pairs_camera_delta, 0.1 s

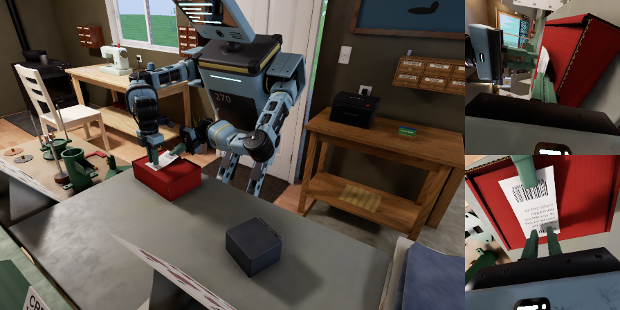R -306 21 1024, -2 88 48, 75 33 -57, 18. L -244 -4 1086, -63 57 -53, 15 75 64, 0. Base. Camera 1424, 2 -88 -48

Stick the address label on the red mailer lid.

R: position x=+0 y=+6 z=+4 | L: position x=+0 y=+0 z=+0 grip=+2 | base forward=+0 left=+0 turn_left=+0.0
